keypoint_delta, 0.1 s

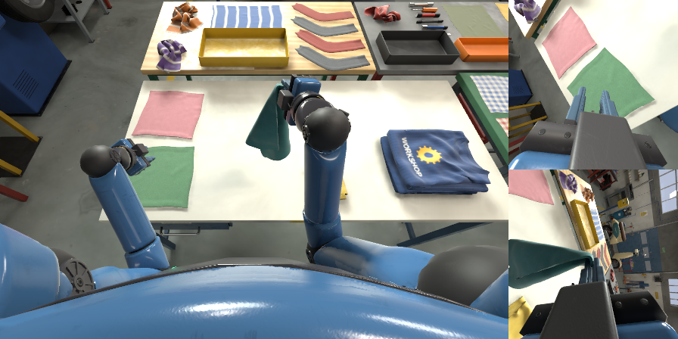R 82 402 449, -19 38 90, 12 -90 41, 3. L -347 633 393, 0 81 59, 58 48 -66, 29. Base. Head 0 62. Camera 1662, 0 88 47, 100 0 0

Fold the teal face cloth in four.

R501500500501496502500504498 L501500500500499500500499500 B497513500
